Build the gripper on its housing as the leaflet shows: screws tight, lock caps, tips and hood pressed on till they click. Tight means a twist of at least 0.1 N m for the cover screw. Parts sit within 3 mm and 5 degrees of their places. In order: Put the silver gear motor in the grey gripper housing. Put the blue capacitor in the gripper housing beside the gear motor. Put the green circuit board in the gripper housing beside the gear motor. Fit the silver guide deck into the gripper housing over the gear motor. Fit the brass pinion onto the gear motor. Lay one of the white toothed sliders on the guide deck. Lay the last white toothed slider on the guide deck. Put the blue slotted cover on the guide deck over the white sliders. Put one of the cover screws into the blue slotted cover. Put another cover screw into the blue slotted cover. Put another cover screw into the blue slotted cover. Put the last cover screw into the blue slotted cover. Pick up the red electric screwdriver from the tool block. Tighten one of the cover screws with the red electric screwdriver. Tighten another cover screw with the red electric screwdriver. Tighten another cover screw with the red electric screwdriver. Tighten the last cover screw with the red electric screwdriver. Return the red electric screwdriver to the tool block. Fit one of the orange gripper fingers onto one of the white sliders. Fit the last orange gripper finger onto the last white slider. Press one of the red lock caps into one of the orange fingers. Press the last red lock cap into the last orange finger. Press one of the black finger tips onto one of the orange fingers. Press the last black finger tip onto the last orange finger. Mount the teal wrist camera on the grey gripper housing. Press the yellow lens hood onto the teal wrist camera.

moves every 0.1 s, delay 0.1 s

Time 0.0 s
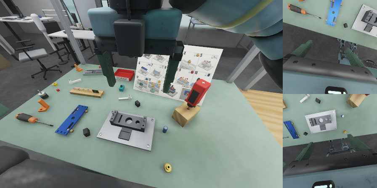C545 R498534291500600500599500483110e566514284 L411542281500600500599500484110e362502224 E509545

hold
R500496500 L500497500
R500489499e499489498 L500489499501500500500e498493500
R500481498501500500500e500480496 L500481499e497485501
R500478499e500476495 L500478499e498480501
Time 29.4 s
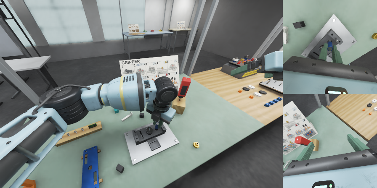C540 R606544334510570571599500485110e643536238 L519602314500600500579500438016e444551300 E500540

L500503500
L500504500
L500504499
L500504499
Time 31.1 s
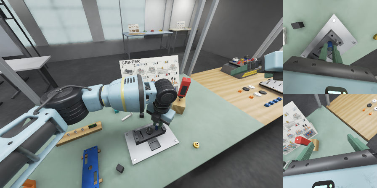C540 R606544334510570571599500485110e643536238 L520605314500600500579500438016e444551300 E500540

L500501500
hold
hold
L500501500
L500502500
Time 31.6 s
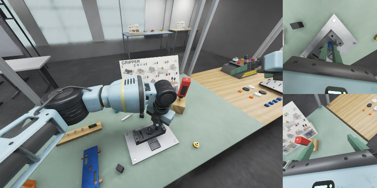C540 R606544334510570571599500485110e643536238 L519606314500600500579500438016e444552300 E500540

hold
hold
hold
L500505500
L500509501
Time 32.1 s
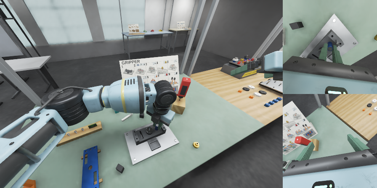C540 R606544334510570571599500485110e643536238 L519606314500600500579500438016e444552300 E500540

L500512501
L499511500
L499507499
L500502500500500500514
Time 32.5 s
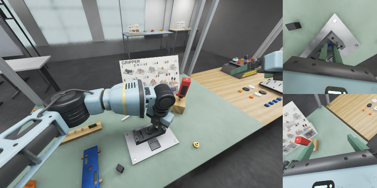C540 R606544334510570571599500485110e643536238 L519611314499600500579500438016e444555300 E500540

L500501500500500500508
hold
hold
L500500500
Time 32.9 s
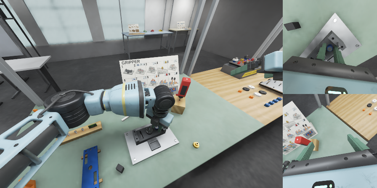C540 R606544334510570571599500485110e643536238 L519611314500600500579500438024e444555300 E500540

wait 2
L500487500
L498474501
L489466501500502500500
L477467501500504500503
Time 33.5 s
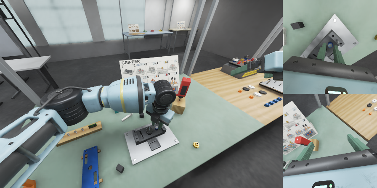C540 R606544334510570571599500485110e643536238 L518604315500600500578500438024e443552300 E500540

L462477502500506500500e463486501
L451490501499507500494e452493498
L447497502499508500500e448499494
L447498504500509500500e451500491
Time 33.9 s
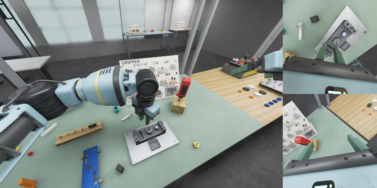C540 R606544334510570571599500485110e643536238 L501595315500600500572500431021e428547301 E500540

L447498504500509501500e452500488
L447498503500508501500e453499485
L446497503500508500500e455498482
L446496504499509500500
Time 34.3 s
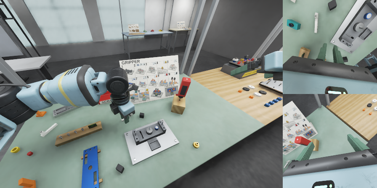C540 R606544334510570571599500485110e643536238 L477595317500600500562500422021e406547295 E500540

L446498504499509500500
L446500503500508500500
L447500503500508501500
L448501503500508501500e467498472
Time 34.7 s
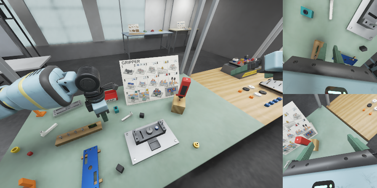C540 R606544334510570571599500485110e643536238 L453594318501600500552500414021e387547285 E500540

L454508502500507500500e471500473
L463516501500506500500
L478522500
L492521501
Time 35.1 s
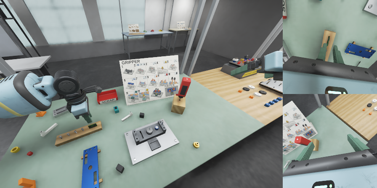C540 R606544334510570571599500485110e643536238 L435598319500600500543500410021e375548273 E500540

L500513500
hold
L500500500
hold
L500502500
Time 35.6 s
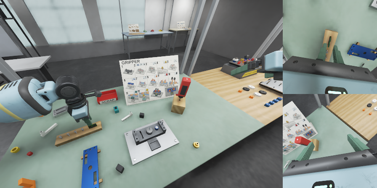C540 R606544334510570571599500485110e643536238 L434603319500600500543500410021e373550272 E500540

L500509501500501500500
L500517502
L499521501
L499520500
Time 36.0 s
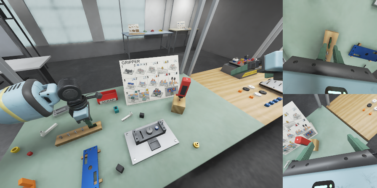C540 R606544334510570571599500485110e643536238 L434607320500600500542500409021e374552272 E500540

L500512500
hold
L500500500
L500500500500500500478
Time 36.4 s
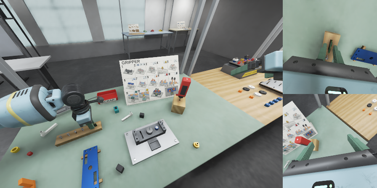C540 R606544334510570571599500485110e643536238 L434612320500600500542500409021e374554272 E500540

hold
hold
hold
L500498500
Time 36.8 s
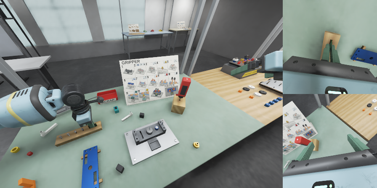C540 R606544334510570571599500485110e643536238 L434612320500600500542500409005e374554272 E500540

L500488500
L500478500
L500475500e499486501
L500478500
